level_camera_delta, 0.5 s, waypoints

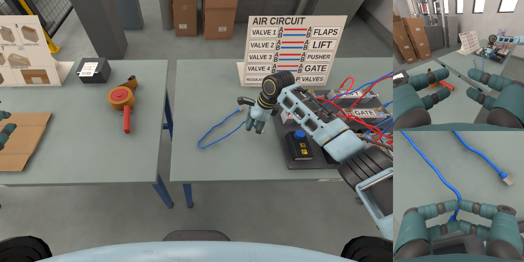R 216 598 414, -10 99 3, 26 0 97, 0, tips 19 -7 109, 19 8 108, -19 6 105, -19 -5 105. L -400 314 251, 71 21 67, 68 -1 -73, 26, tips 19 21 109, 19 -21 109, -19 -21 109, -19 21 109. Base. Head 0 57. Camera 1478, 0 84 54, 100 0 0

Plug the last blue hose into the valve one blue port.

R585521513498462493500t500509493i500487489m500493494r500507495 L500500500500500500501t500501500i500499500m500500500r500500500 B500500500 E499500
